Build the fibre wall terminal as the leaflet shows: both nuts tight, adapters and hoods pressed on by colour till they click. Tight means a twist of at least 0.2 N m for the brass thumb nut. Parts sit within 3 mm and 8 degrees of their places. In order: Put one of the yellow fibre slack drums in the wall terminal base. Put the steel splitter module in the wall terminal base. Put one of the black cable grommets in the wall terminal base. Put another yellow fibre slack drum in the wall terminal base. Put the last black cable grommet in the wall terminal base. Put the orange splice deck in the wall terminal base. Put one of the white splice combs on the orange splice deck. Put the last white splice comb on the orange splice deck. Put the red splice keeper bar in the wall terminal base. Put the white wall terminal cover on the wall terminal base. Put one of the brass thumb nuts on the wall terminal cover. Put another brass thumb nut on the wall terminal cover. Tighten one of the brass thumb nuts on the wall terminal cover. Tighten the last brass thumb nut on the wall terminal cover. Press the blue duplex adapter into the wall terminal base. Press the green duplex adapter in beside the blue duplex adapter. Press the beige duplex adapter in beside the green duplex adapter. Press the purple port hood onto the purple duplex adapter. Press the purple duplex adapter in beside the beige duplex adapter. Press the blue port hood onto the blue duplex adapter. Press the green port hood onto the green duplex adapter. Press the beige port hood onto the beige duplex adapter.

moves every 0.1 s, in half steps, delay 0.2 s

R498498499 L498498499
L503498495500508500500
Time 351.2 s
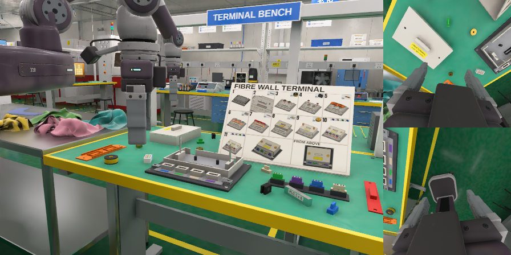C512 R480529370500600500507500400094e458405361 L485528523500600500507500400094e451422487

L508498491500520500500
R498500496 L518500485500540500500
L530504481500560500500
L539506474500570500500
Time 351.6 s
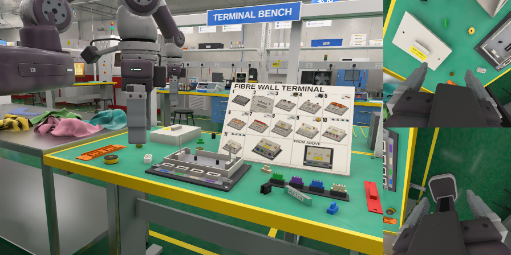C512 R480529370500600500507500400094e458405361 L487528522500600500496500400094e452422486

L541506473501576498500
L541506473501576498500
L541504473501578498500
L537502478500572500500
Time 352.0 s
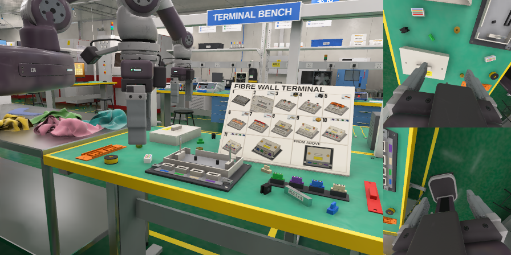C512 R480529369500600500507500400094e458406361 L496530517500600500444500417094e457425484

L533502480500562500500
L529504482499544497500
L522504483499526497500
L513500487500512500500
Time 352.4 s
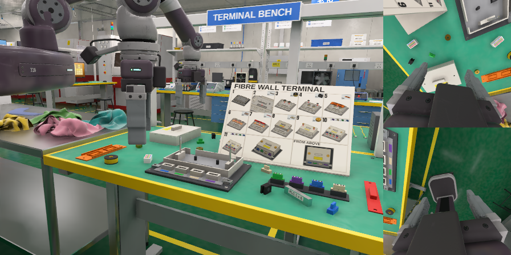C512 R480529369500600500507500400094e458405361 L505531512500600500409500458094e463429481

hold
hold
L498498499
hold
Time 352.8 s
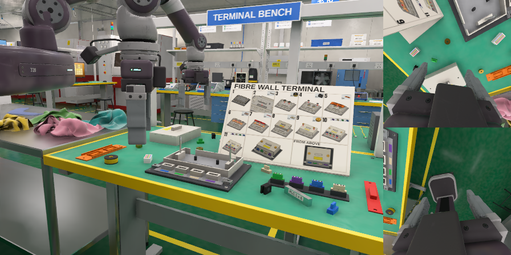C512 R480529369500600500507500400094e458405361 L507532511499600500407499463094e464429480

B501499501
B504496509
B510491523
B516484538
B522479550
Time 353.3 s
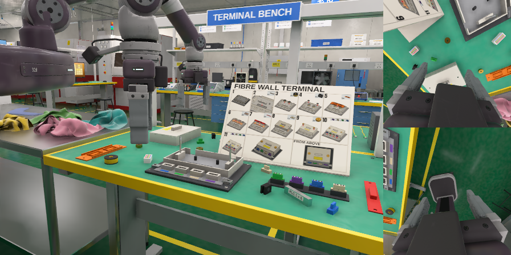C512 R482528371500600500510500401094e461406361 L505532513500600500409500460094e463430480

B527475560
B530472567
B532471572
B532472570
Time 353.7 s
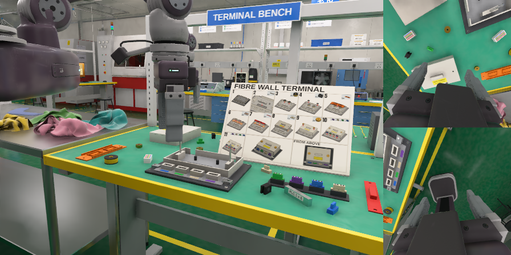C512 R497529377500600500528500404094e478406364 L494532521500600500417500444094e459430481

B530473567
B526476559
B522480549
B516485535
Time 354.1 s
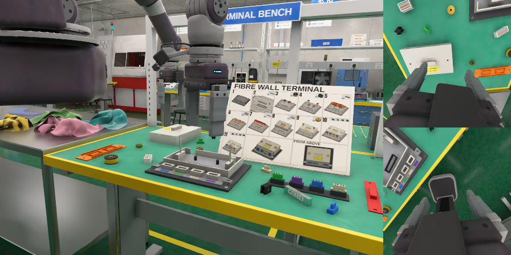C512 R512529388500600500547500411094e495405371 L480532528500600500430499429094e453430482

B509491520
hold
hold
hold
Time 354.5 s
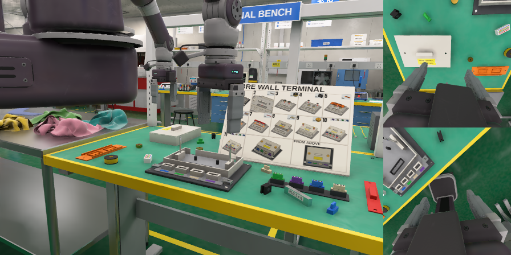C512 R517529392500600500553500415094e501405374 L475532530500600500435499424094e451429482

hold
hold
hold
hold
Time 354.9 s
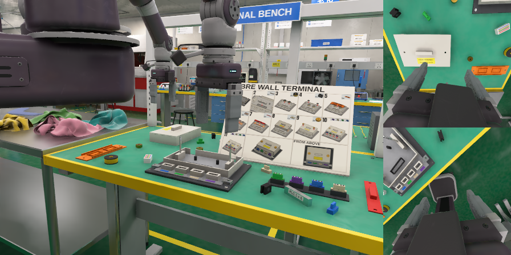C512 R517529392500600500553500415094e501406375 L475532530500600500435499424094e451430482

hold
R517510503500484500460 L486504477500500500470
R540526507500466500460 L474514454
R569540513500446500460 L460528427500502500500
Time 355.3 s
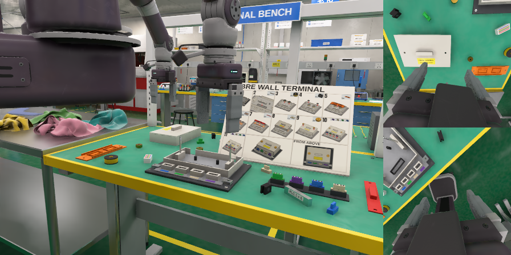C512 R518530392500600500557500418077e503407375 L474532528500600499435499424092e451429482

R590552517501428498478 L445540404
R600562520501418498500 L440546397500502500500
R602566524501414498500 L438548398500502500500
R600566524501414498500 L438550398500504500500
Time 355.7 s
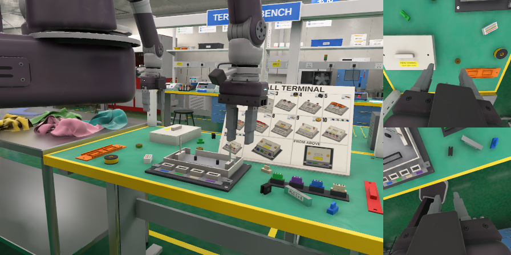C512 R536541397499600500589500455032e516419379 L463541509500600500434500425064e448424477

R599564522501414498500 L440548394
R598560519502420497500 L442546391
R591554515502430497500 L443546392499502502500
R570544512502456497500 L445544397e498542511
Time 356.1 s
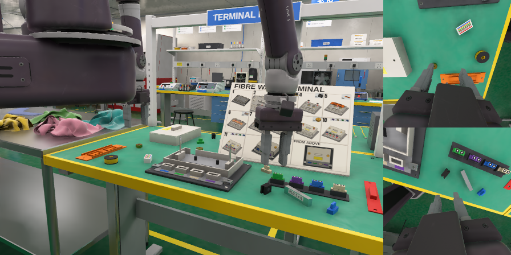C512 R558555402499600499599501517032e529438381 L450552487500600500433500426064e446426476

R547534512502480497500 L445542404500502500500e498550520
R524522507e508526502 L456534425500502500500e496548514
R508512502 L469526447
L483518469
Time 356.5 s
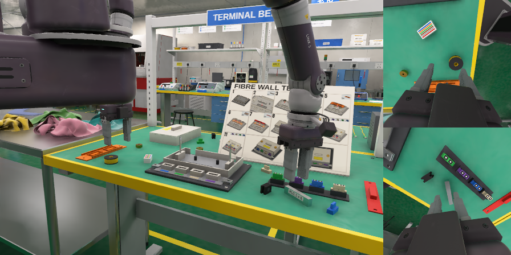C512 R569564404499600500593501538032e534451381 L440562467500600500432500427064e445436479

L497510489
L501504498
hold
hold
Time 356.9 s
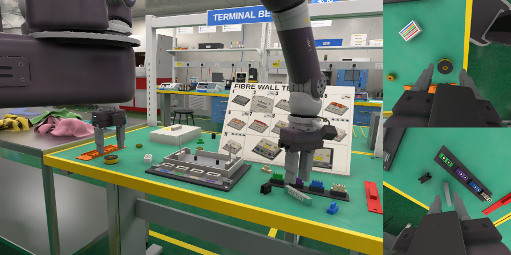C512 R569564405500600500593500538032e534451381 L438565463499600500432500427064e445440479

hold
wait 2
L499496497
R499496497
hold
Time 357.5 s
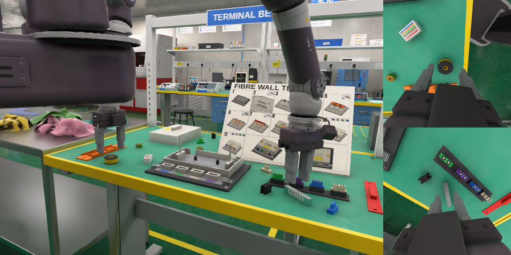C512 R569564405500600500593500538032e534451381 L438564463499600500432500427064e445440479

hold
hold
R500520493 L496512502
R503538488 L493526508
R502540489 L493534508
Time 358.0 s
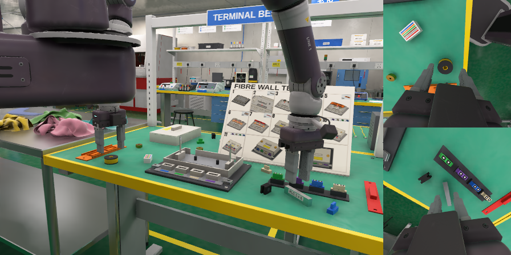C512 R569564404500600500593500538032e534451381 L438564463499600500432500427064e445440479

R500530496 L494536506500500500500
R499516497 L496530502
L497518498
L499506495
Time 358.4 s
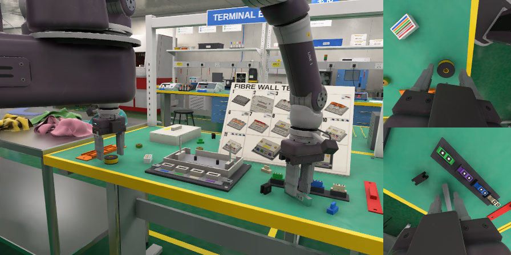C512 R570573403500600500593500538032e535459381 L437573465499600499432499427064e443449482

L499500497
hold
hold
R498498499500500500468 L499498497500500500460
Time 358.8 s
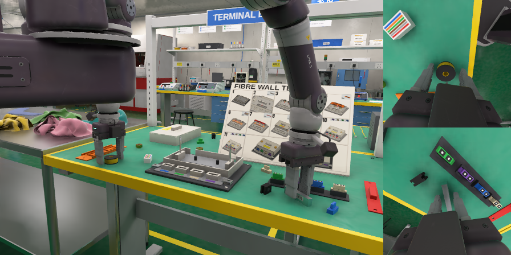C512 R570573403500600500593500538032e535459381 L437574464499600500432499427064e443450483

L499498497500500500460
R499498497 L499498497500500500460
L500498500500500500490
L500498500500500500490
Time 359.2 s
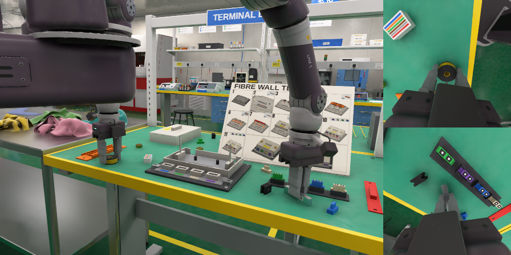C512 R570573403500600500593500538011e535459381 L437574464499600500432499427043e443450482

L498500499500500500490
hold
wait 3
R499476502
R491454507500498500500
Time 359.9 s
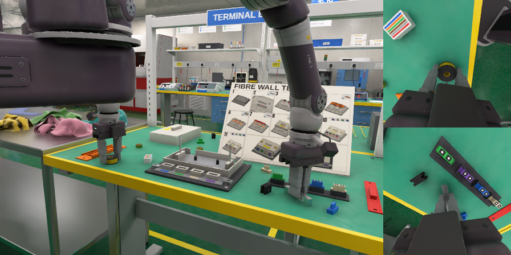C512 R570573403500600500593500538011e535459381 L437574465499600499432499427043e443450483

R461450530500486500500
R426460554500472500500
R404470566499464502500
R392478571499462502500
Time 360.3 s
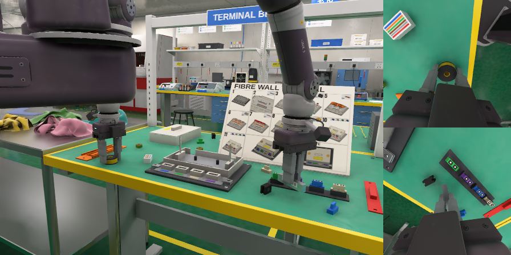C512 R564564408501600500590499544011e533451383 L437574464499600500432499427043e443450483

R390486574502462501500
R390488579501462503500
R392492583501462503500
R396498585502462501500
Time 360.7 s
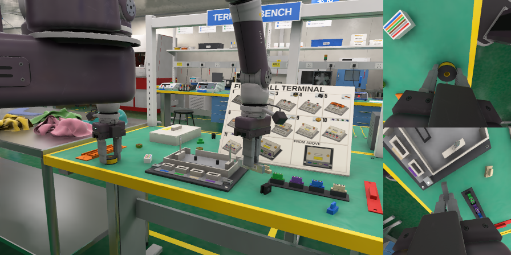C512 R538560426501600500571500570011e515443398 L437574465499600499432499427043e443450483

R397506583502464501500
R403512577501468503500
R426522558502480501500
R453530535
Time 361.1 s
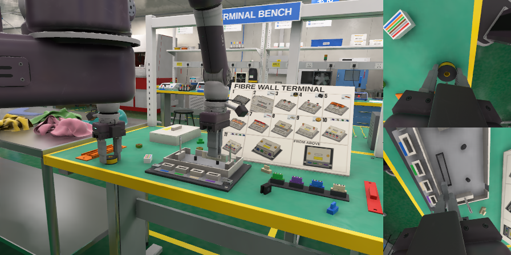C512 R516561444500600499550501586011e500446408 L437574465499600499432499427043e444450483

R477526514
R493514503
hold
R499500497
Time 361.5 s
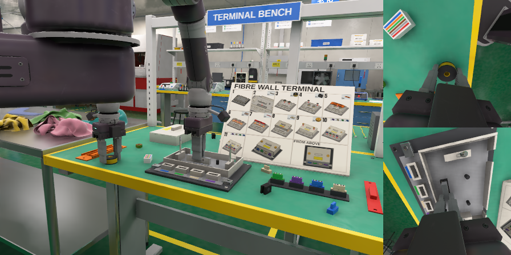C512 R510566449500600500548500588011e496451411 L437574465499600499432499427043e444450482

hold
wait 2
R499498497498500499500
R499498497496500495500
R498496496494498490500
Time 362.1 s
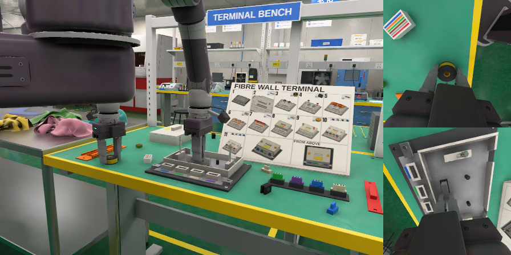C512 R510566449501600500548500588011e496452411 L437574465499600499432499427043e444450482

R498494496494498490500
R498494496494500490500
R499496495494500490500
R499500495496500491500
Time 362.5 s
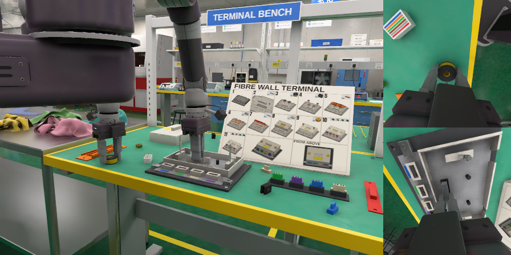C512 R509566448508600495547500588011e493452412 L437574465499600499432499427043e444450482

R499504497
R498506499498500499500
R498508499
R499510497
